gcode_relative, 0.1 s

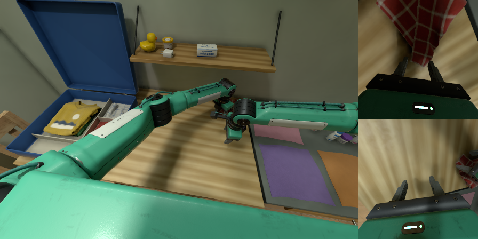R 495 -165 102, 17 0 -99, 99 0 17, 60. L 700 -159 30, 9 -11 -99, -74 -67 0, 56. Base. Head 9 52. Camera 131 9 647, 61 10 -79, 15 -99 0

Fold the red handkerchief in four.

T2 G91 G1 X1.1 Y-0.8 Z-4.1 A0.0 B0.3 C-0.1 S52.5
